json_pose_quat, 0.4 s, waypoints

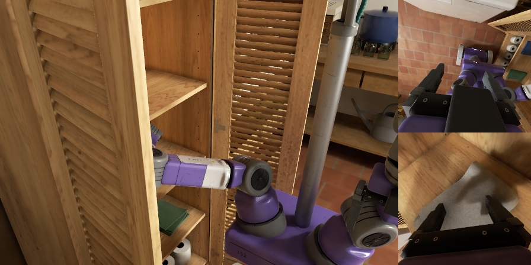R 176 -642 826, 54 -38 -75, -57 -82 0, 94. L 290 200 1164, 0 0 -100, 0 -100 0, 94. Camera 800 161 1610, -71 -48 -51, -56 83 0
{"right": {"position": [0.176, -0.642, 0.826], "rotation": [0.108, 0.891, -0.280, 0.340], "gripper": 0.094}, "left": {"position": [0.290, 0.200, 1.164], "rotation": [0.000, -1.000, 0.000, 0.000], "gripper": 0.094}}

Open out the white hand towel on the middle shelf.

{"right": {"position": [0.176, -0.642, 0.823]}}
